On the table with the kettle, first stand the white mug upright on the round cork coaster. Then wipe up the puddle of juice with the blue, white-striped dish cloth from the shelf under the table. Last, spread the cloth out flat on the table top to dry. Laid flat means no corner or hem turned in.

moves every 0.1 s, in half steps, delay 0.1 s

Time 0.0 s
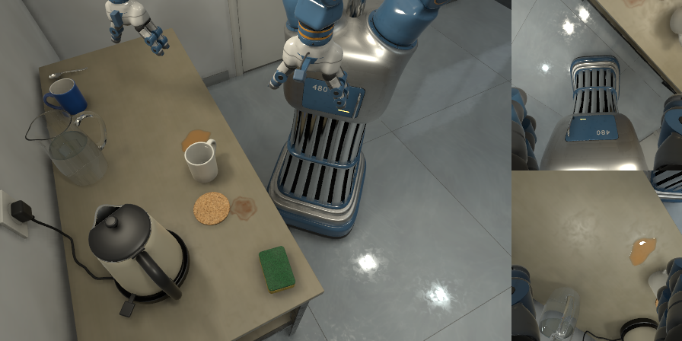C556 R415625446500600500595500467114t500428616i515570617m485570617e471533483 L522612381500600500406500533114t500572616i515429617m485429617e577528427

hold
R512506481500504500500t500505500i500494500m500494500 L524508496
R534516449500510500500t500511500i500489500m500489500 L561522488
R546520430500512500500t500508503i500496502m500496502 L587530482
R547522425500512500500t500500499i500501499m500501499 L591532482
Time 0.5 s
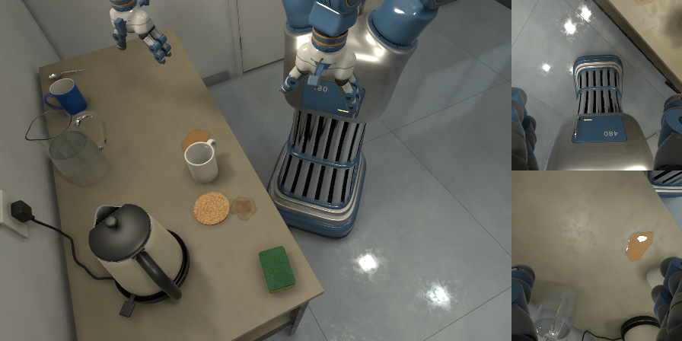C556 R420628439500600500593500463105t500435617i515563618m485563618e471533481 L531615379500600500406500533114t500572616i515429617m485429617e580527427

R548524427500512500500t500502499i500498499m500498499 L589532484
R546524428500514500500t500501499i500498499m500498499 L587530484
R547522425500514500500t500503499i500497499m500497499 L589530484
R547522425500512500500t500501500i500499500m500499500 L589532484
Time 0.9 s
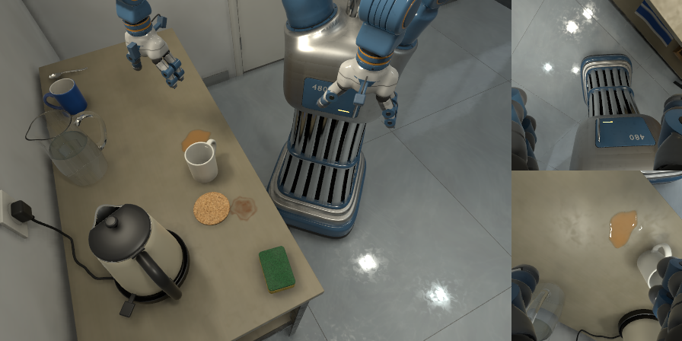C556 R430633422500600500588500453102t500437617i515562618m485562618e471535473 L551622375500600500406500533114t500572616i515429617m485429617e591525425

R545522426498512500500t500510502i500492502m500492502 L589532484
R546524428498514500500t500501500i500498500m500498500 L589530484
R546524430500516500500t500505501i500496501m500496501 L587532484
R546526428500516500500t500510501i500492501m500492501 L589532482
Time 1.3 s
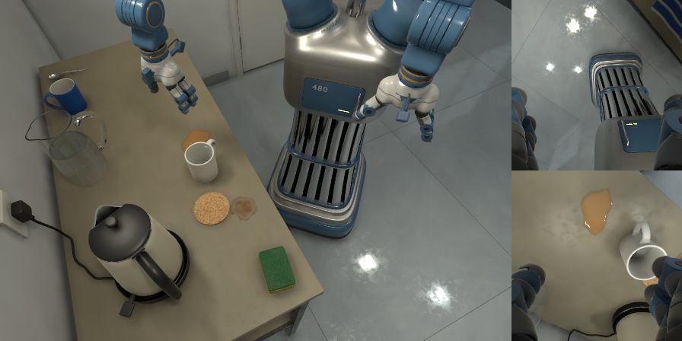C556 R441639406500600500583500444093t500442617i515558619m485558619e471538462 L571630372500600500406500533114t500572616i515429617m485429617e599525423

R546532430500514500500t500499499i500501499m500501499 L589530482
R542536434498510500500t500503500i500497500m500497500 L589532484
R537542442498508500500t500493498i500505498m500505498 L583530484
R532550451500506500500i500504499m500504499 L577526487
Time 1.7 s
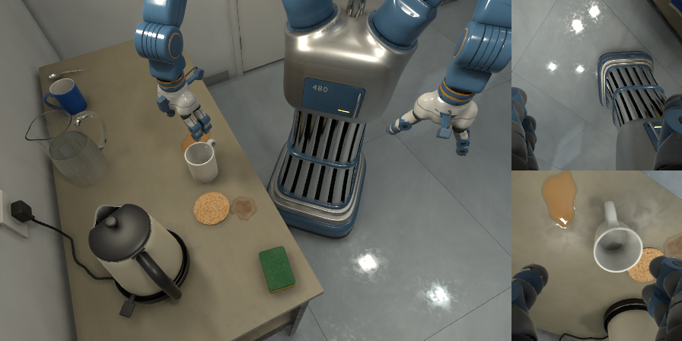C556 R451646391500600500577500436088t500445617i515555619m485555619e473545449 L590637368500600500406500533114t500572616i515429617m485429617e607526419

R521538468500504500500 L553518491
R507516489t500497499 L522508496
hold
hold
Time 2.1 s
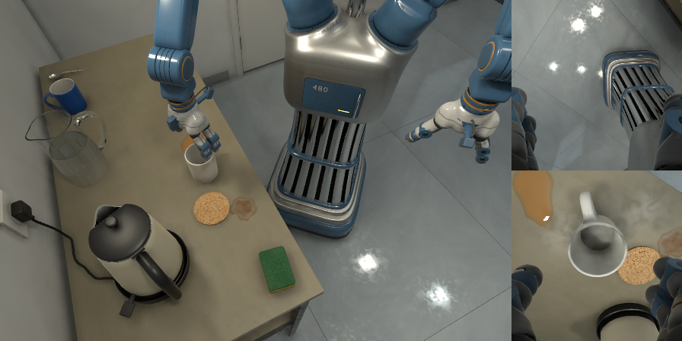C556 R454653385500600501575500434096t500440616i515559618m485559618e475550442 L600640366500600500406500533114t500572616i515429617m485429617e611528417

R500498500
hold
hold
R500498500
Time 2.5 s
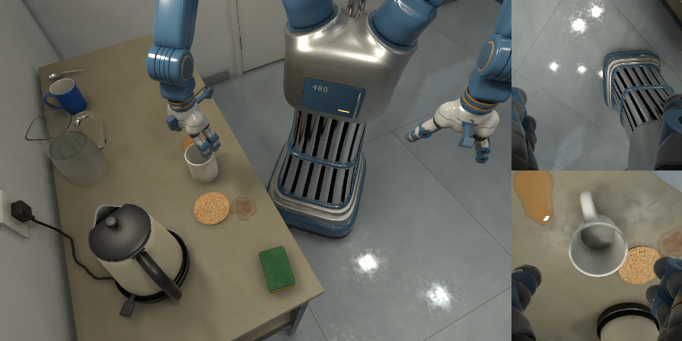C556 R454653385500600500575500434097t500439616i515559618m485559618e474550442 L600640366500600500406500533114t500572616i515429617m485429617e611528417

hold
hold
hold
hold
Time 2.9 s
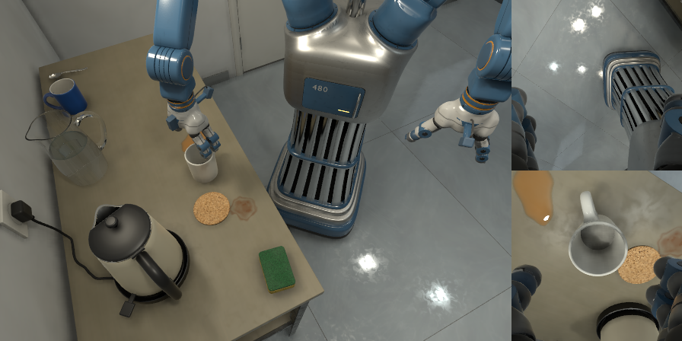C556 R454653385500600500575500434097t500439616i515559618m485559618e474550442 L599640366500600500406500533114t500572616i515429617m485429617e611528417

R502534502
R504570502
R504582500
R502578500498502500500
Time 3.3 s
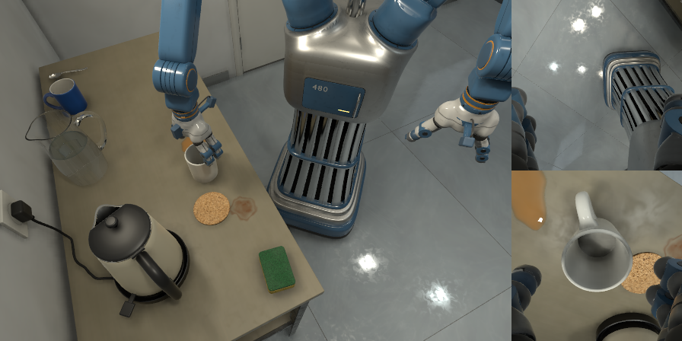C556 R455663385500600500575500434097t500439616i515559618m485559618e473554439 L599640366500600500406500533114t500572616i515429617m485429617e611528417

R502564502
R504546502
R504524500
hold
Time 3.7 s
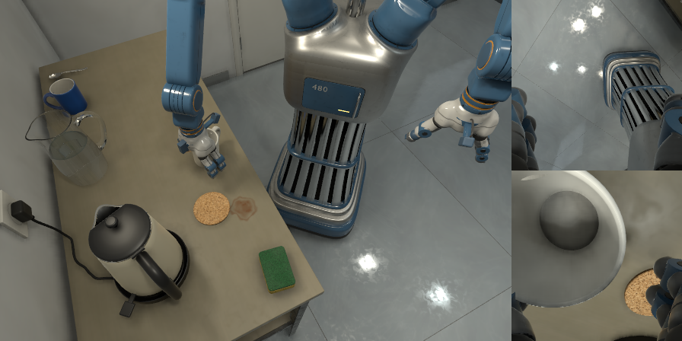C556 R455676385500600500575500434098t500439616i515559618m485559618e472563434 L599640366500600500406500533114t500572616i515429617m485429617e611528417

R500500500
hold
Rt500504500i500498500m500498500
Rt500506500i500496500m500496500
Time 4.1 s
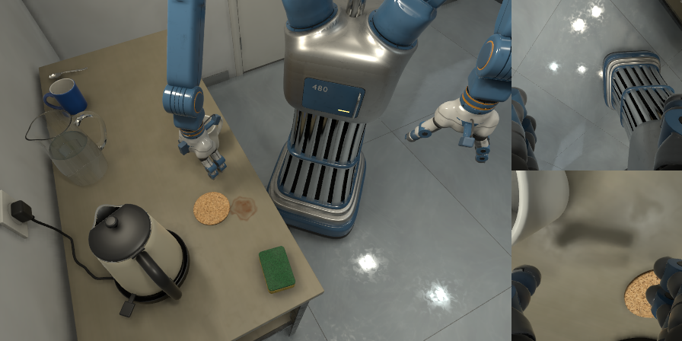C556 R455676385500600500575500434097t500439616i515559618m485559618e472564434 L599640366500600500406500533114t500572616i515429617m485429617e611528417

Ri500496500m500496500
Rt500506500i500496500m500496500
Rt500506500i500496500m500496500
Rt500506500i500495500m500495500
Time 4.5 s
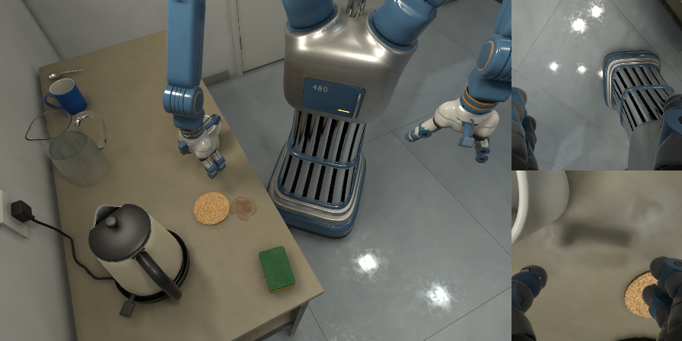C556 R455676385500600500575500434087t500445616i515555618m485555618e472564434 L599640366500600500406500533114t500572616i515429617m485429617e611528417

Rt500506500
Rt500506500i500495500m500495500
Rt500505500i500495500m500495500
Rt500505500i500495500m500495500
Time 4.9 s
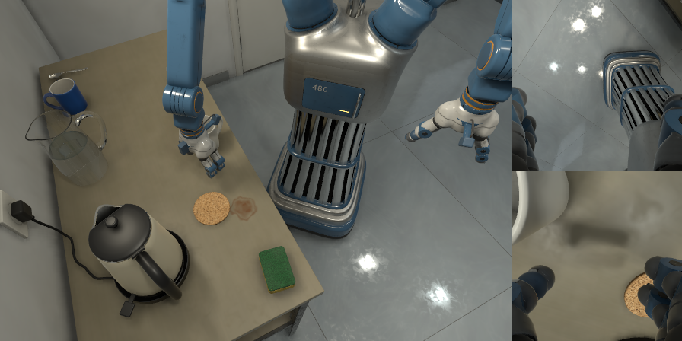C556 R455676385500600500575500434075t500452616i515550617m485550618e472564434 L599640366500600500406500533114t500572616i515429617m485429617e611528417

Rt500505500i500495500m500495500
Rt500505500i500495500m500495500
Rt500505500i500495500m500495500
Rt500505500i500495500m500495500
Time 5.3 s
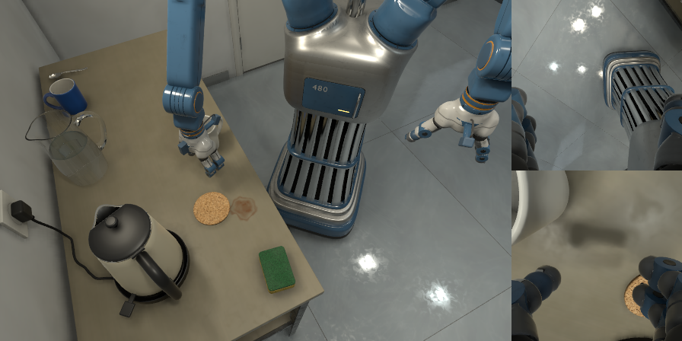C556 R455676385500600500575500434065t500457616i515545617m485545617e472564434 L599640366500600500406500533114t500572616i515429617m485429617e611528417

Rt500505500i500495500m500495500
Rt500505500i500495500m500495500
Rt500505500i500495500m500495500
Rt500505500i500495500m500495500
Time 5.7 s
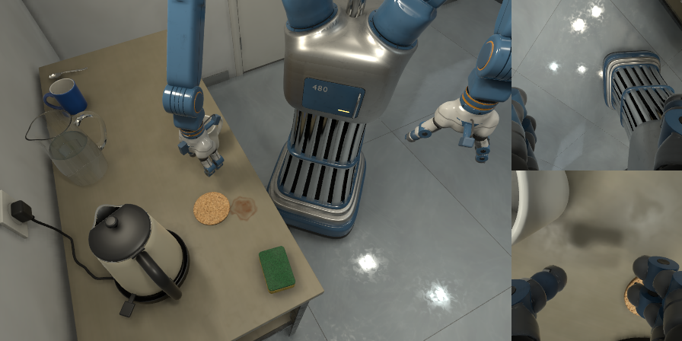C556 R455676385500600500575500434055t500463616i515540618m485540618e472564434 L599640366500600500406500533114t500572616i515429617m485429617e611528417

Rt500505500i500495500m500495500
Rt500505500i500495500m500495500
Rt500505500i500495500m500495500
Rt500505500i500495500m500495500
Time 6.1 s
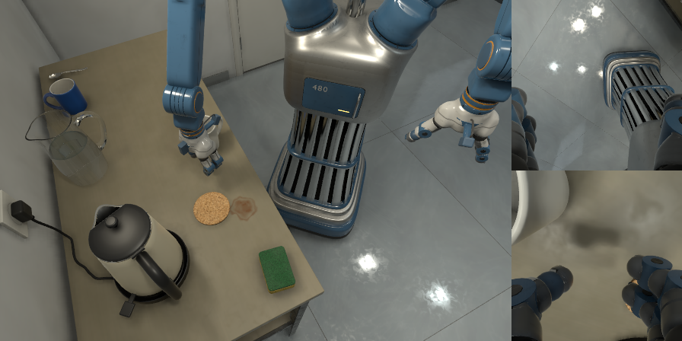C556 R455676385500600500575500434044t500468616i515535618m485535618e472564434 L599640366500600500406500533114t500572616i515429617m485429617e611528417

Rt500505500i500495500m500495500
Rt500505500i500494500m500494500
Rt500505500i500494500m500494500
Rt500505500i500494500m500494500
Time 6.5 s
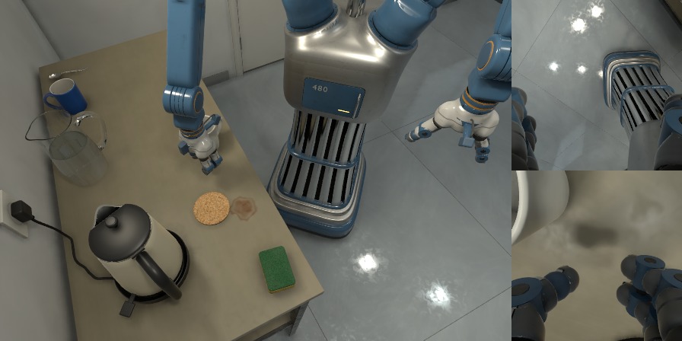C556 R455676385500600500575500434033t500474616i515529618m485529618e472564434 L599640366500600500406500533114t500572616i515429617m485429617e611528417

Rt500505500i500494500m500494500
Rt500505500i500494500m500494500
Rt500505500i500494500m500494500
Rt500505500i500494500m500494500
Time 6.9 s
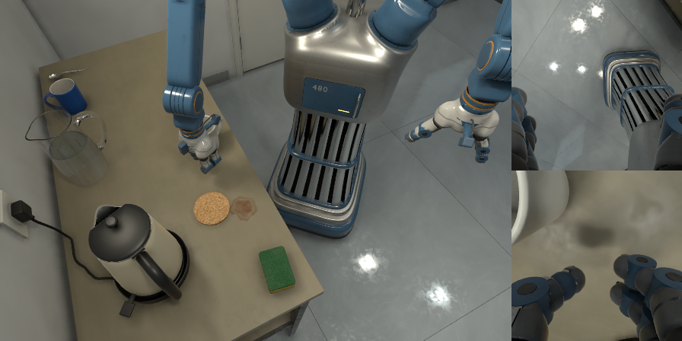C556 R455676385500600500575500434021t500479616i515523618m485523618e472564434 L599640366500600500406500533114t500572616i515429617m485429617e611528417

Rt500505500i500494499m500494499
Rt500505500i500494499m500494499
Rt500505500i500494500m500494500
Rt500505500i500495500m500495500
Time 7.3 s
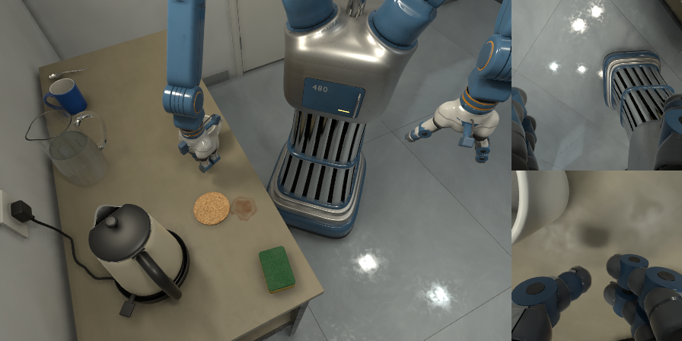C556 R455676385500600500575500434010t500484616i515517617m485517617e472564434 L599640366500600500406500533114t500572616i515429617m485429617e611528417

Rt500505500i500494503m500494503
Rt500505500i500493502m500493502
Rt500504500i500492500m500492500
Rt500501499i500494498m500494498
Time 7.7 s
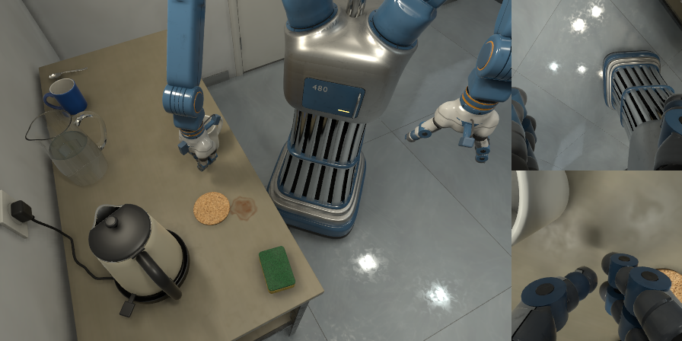C556 R455676385500600500575500434000t500490616i515513621m485513621e472564434 L599640366500600500406500533114t500572616i515429617m485429617e611528417

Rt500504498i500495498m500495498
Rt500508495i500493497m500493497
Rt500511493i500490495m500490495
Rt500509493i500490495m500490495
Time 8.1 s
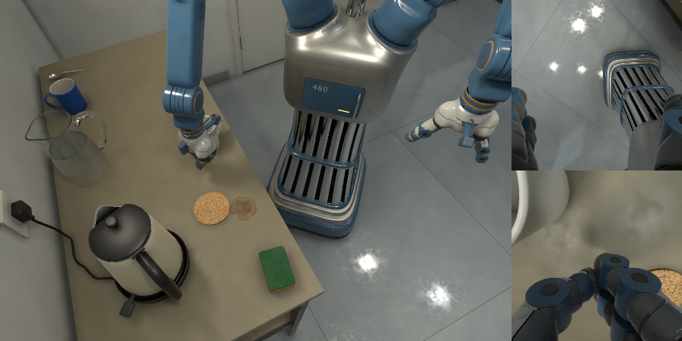C556 R455676385500600500575500434000t500494614i515506619m485506619e472564434 L599640366500600500406500533114t500572616i515429617m485429617e611528417

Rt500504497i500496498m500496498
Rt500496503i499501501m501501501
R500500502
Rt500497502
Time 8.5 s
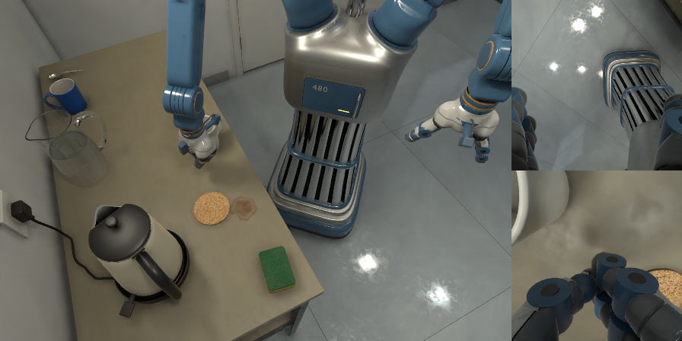C556 R455676385500600500575500434000t500494614i516505618m484505618e472564434 L599640366500600500406500533114t500572616i515429617m485429617e611528417

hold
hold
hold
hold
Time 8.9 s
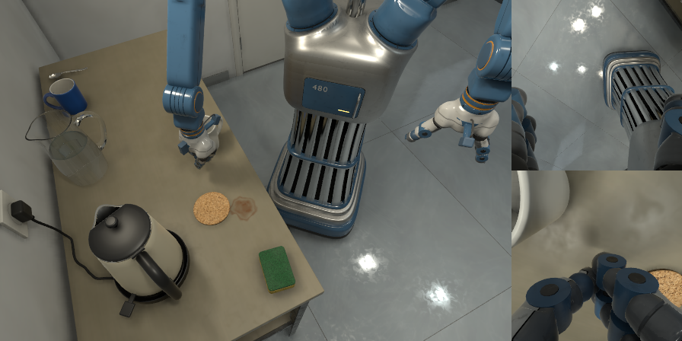C556 R455676385500600500575500434000t500493615i516505618m484505618e472564434 L599640366500600500406500533114t500572616i515429617m485429617e611528417

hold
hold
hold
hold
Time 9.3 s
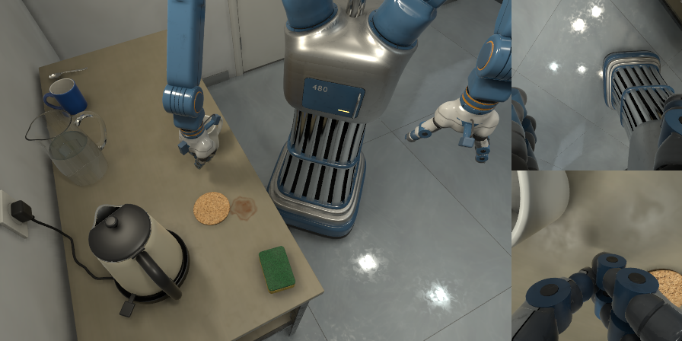C556 R455676385500600500575500434000t500493615i516505618m484505618e472564434 L599640366500600500406500533114t500572616i515429617m485429617e611528417

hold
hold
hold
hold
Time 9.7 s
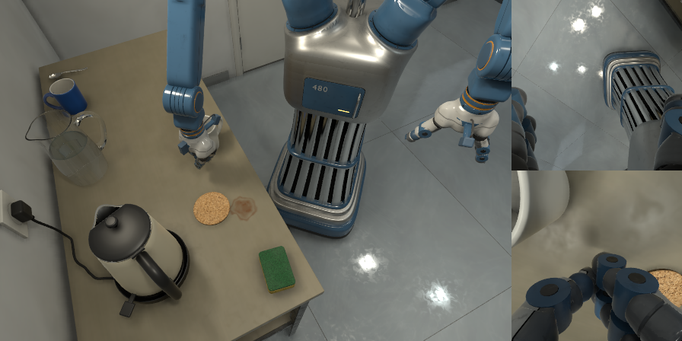C556 R455676385500600500575500434000t500493615i516505618m484505618e472564434 L599640366500600500406500533114t500572616i515429617m485429617e611528417

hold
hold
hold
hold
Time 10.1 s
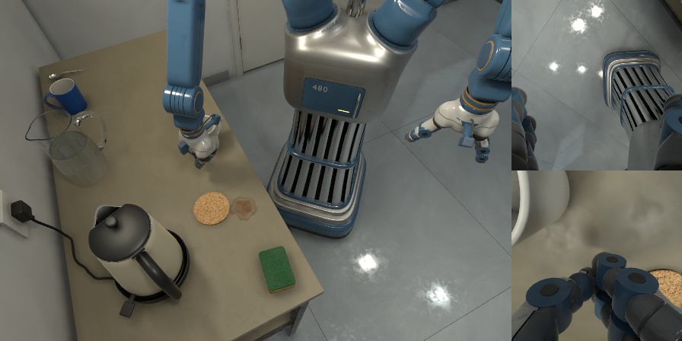C556 R455676385500600500575500434000t500493615i516505618m484505618e472564434 L599640366500600500406500533114t500572616i515429617m485429617e611528417

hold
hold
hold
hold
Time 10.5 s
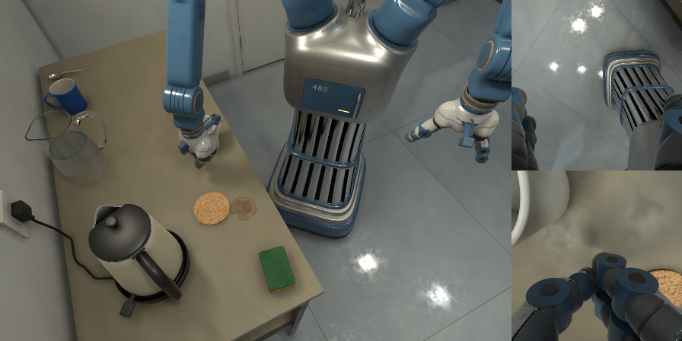C556 R455676385500600500575500434000t500493615i516505618m484505618e472564434 L599640366500600500406500533114t500572616i515429617m485429617e611528417

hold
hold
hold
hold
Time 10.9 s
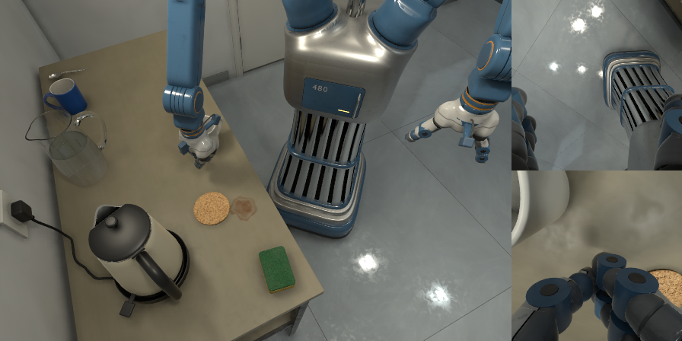C556 R455676385500600500575500434000t500493615i516505618m484505618e472564434 L599640366500600500406500533114t500572616i515429617m485429617e611528417

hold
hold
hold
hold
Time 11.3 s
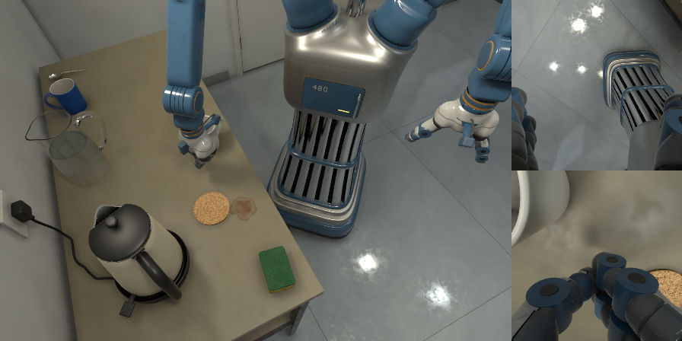C556 R455676385500600500575500434000t500493615i516505618m484505618e472564434 L599640366500600500406500533114t500572616i515429617m485429617e611528417

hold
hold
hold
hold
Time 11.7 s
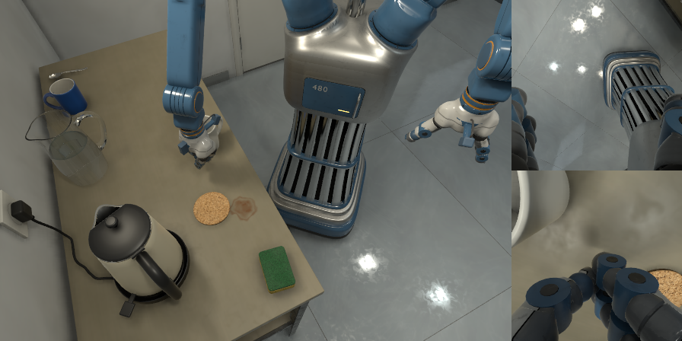C556 R455676385500600500575500434000t500493615i516505618m484505618e472564434 L599640366500600500406500533114t500572616i515429617m485429617e611528417

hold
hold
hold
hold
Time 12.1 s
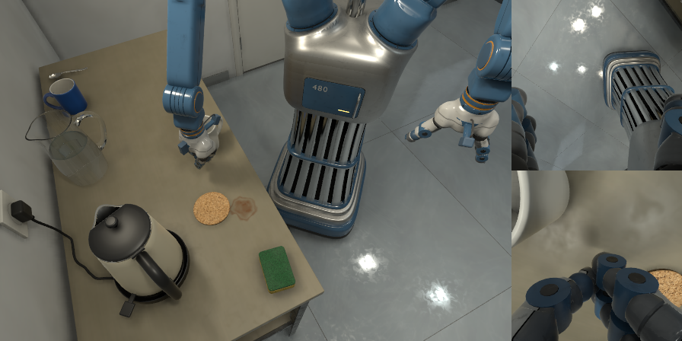C556 R455676385500600500575500434000t500493615i516505618m484505618e472564434 L599640366500600500406500533114t500572616i515429617m485429617e611528417

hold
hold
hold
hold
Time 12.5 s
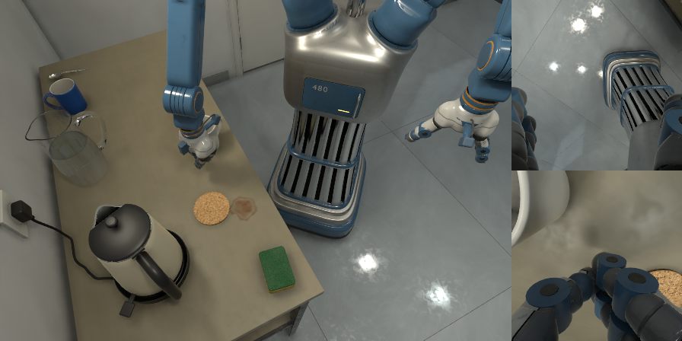C556 R455676385500600500575500434000t500493615i516505618m484505618e472564434 L599640366500600500406500533114t500572616i515429617m485429617e611528417

hold
hold
R500484502t500495502i499506502m501506502 L507504507
R500472502t500476506i499524506m501524506 L513508515
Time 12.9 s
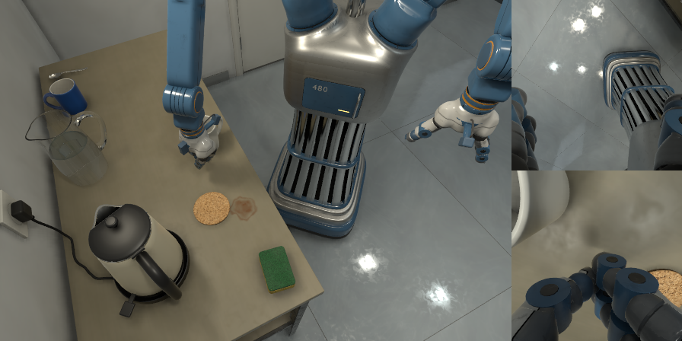C556 R455676385500600500575500434000t500493615i516505618m484505618e472564434 L600640366500600500406500533114t500572616i515429617m485429617e611528417

R502468502t500455503i499544503m501544503 L518510518
R500466502t500453499i500550498m500550498 L518510516
R500468502 L516510517
R500468502t500480496 L514510517
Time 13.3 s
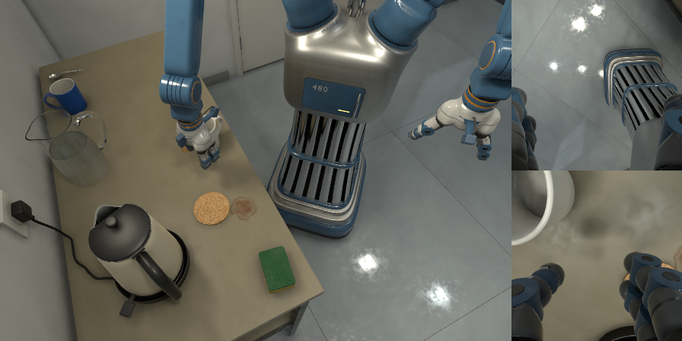C556 R455668385500600499575500434065t500453620i515541623m485541623e472559436 L603643370500600500406500533114t500572616i515429617m485429617e612528417

R500468504t500491497i500514495m500514495 L516510517
R498468504 L516510517
R501470506 L516512519
R499470508 L516510517
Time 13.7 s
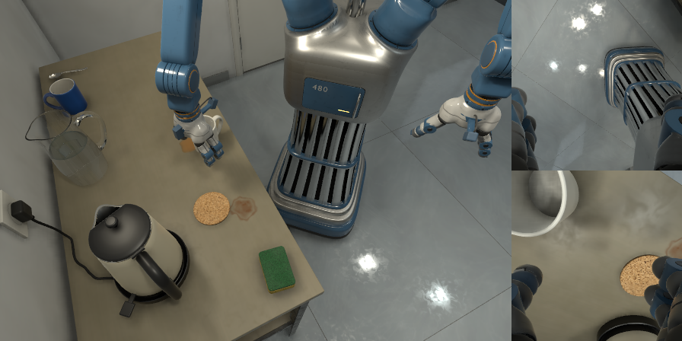C556 R455661386500600499575500434096t500440616i516558618m484558618e473555439 L606645374500600500406500533114t500572616i515429617m485429617e614528418

R499472512 L516510517
R500474518 L516510517
R500480524 L516510517
R499486528 L516510517
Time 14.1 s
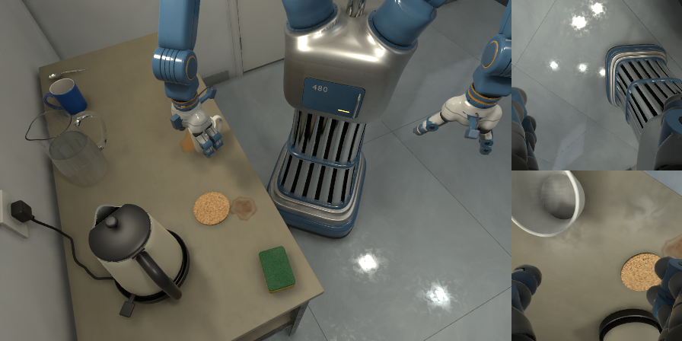C556 R455655389500600499575500434098t500439616i516560617m484560617e474550443 L610648377500600500406500533114t500572616i515429617m485429617e615528418

R499490530 L516510517
R499494532 L516510517
R499496532 L518510516
R499496532502498500500 L518510516
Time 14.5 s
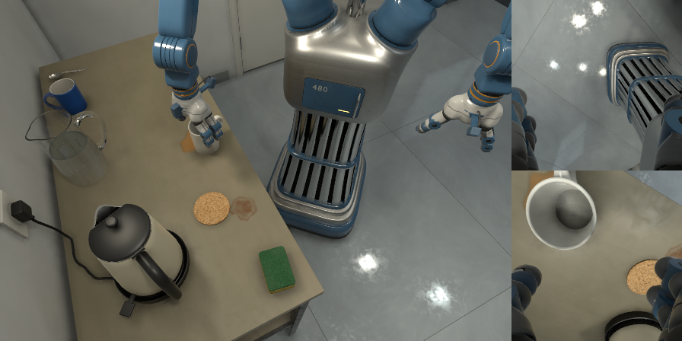C556 R455654396500600499575500434098t500439616i516560617m484560617e474546448 L613650381500600500406500533114t500572616i515429617m485429617e617528418

R499496530 L516510517
R499498530 L516512517
R501498532 L516512517
R501498532 L516510517
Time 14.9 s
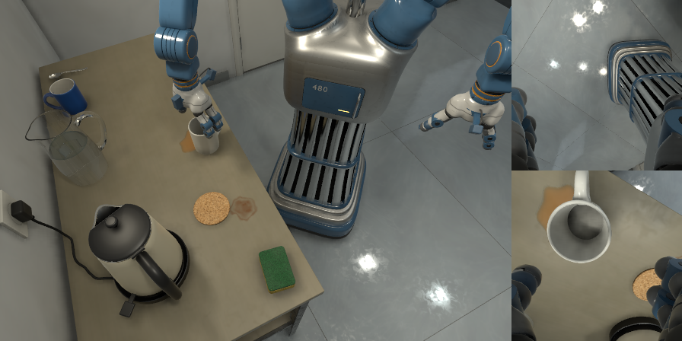C556 R454653403500600500575500434098t500439616i516560617m484560617e473543452 L617653385500600500406500533114t500572616i515429617m485429617e619529418

R499498532 L516510517
R499498530 L514510517
R500498518 L509506509
hold
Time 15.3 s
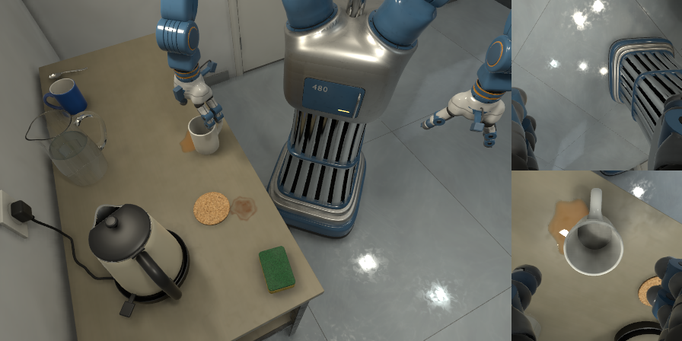C556 R454653409500600500575500434098t500439616i516560617m484560617e473540456 L620655388500600500406500533114t500572616i515429617m485429617e620529418

hold
hold
R500534502
R500570502
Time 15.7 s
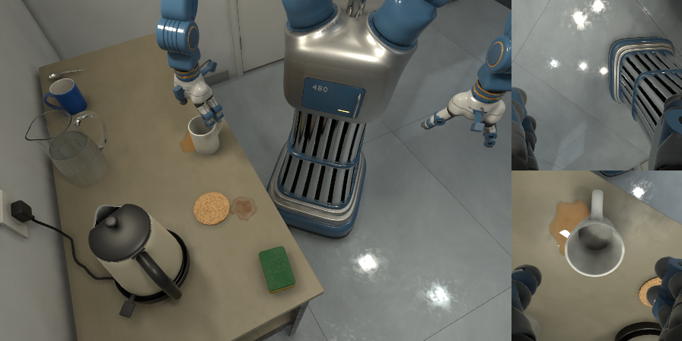C556 R454654409500600500575500434098t500439616i515560617m484560617e473540456 L620655388500600500406500533114t500572616i515429617m485429617e620529417

R500582500
R500576500
R500562502
R500544502 L500498502
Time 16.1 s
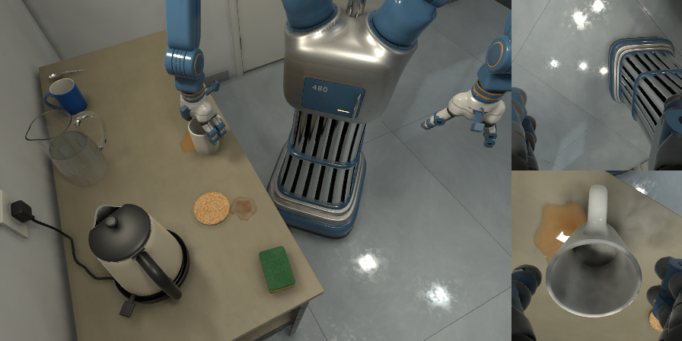C556 R454671409500600501575500434098t500439616i516560617m484560617e469550448 L620655388500600500406500533114t500572616i515429617m485429617e620529417

R500524500
hold
hold
hold
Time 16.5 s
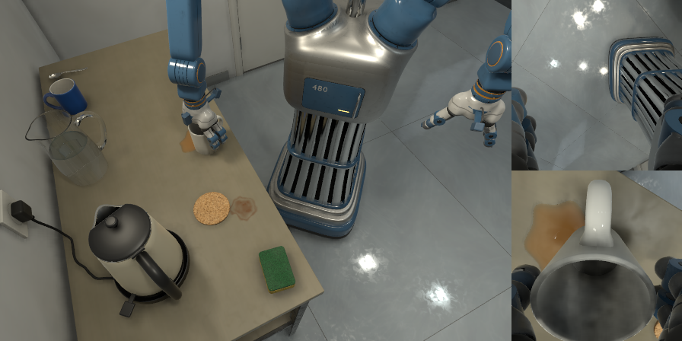C556 R454676409500600500575500434098t500439616i516560617m484560617e468554445 L620655388500600500406500533114t500572616i515429617m485429617e620529418

Rt500505500i500494500m500494500
hold
Rt500505500i500494500m500494500
Rt500505500i500494500m500494500
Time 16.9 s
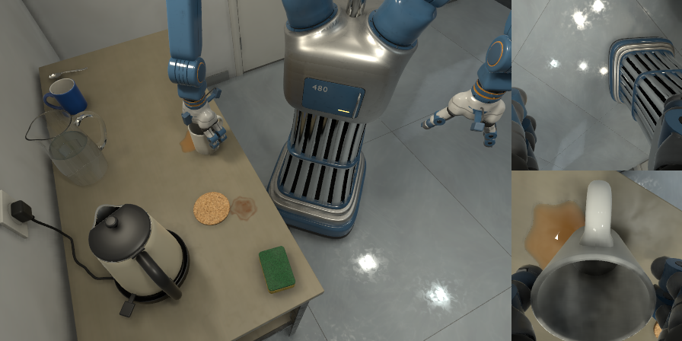C556 R454676409500600500575500434090t500443616i516555617m484555617e468554445 L620655388500600500406500533114t500572616i515429617m485429617e620529418

Rt500505500i500494500m500494500
Rt500505500i500494500m500494500
Rt500505500i500494500m500494500
Rt500505500i500494500m500494500
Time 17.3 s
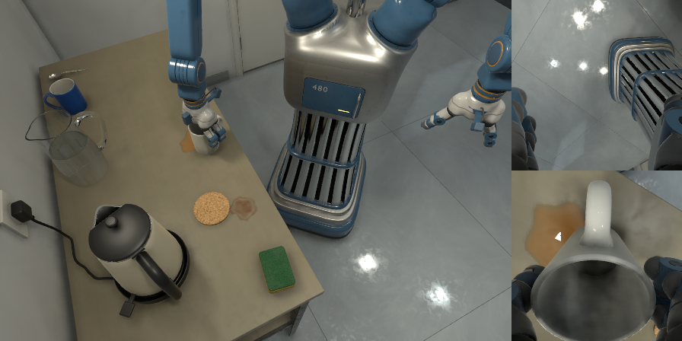C556 R454676409500600500575500434079t500448616i516549617m484549617e468554445 L620655388500600500406500533114t500572616i515429617m485429617e620529418

Rt500499500i500495500m500495500
Rt500499500i500495500m500495500
Ri500495500m500495500
Ri500500501m500495500
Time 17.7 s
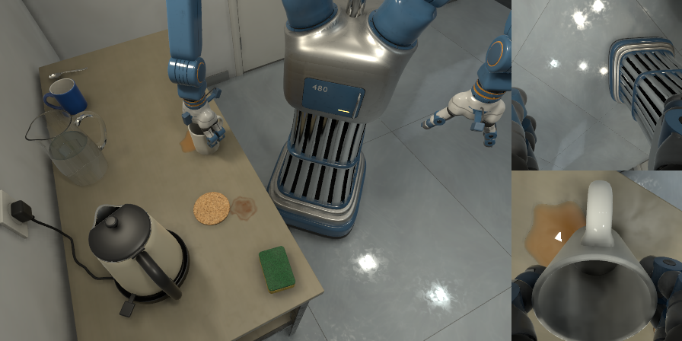C556 R454676409500600500575500434073t500448616i516545617m484544617e468554445 L620655388500600500406500533114t500572616i515429617m485429617e620529418

Ri500501500m500495500
Rt500505500i500497500m500497500
Rt500511500i500492499m500494500
Rt500515499i500489499m501491499
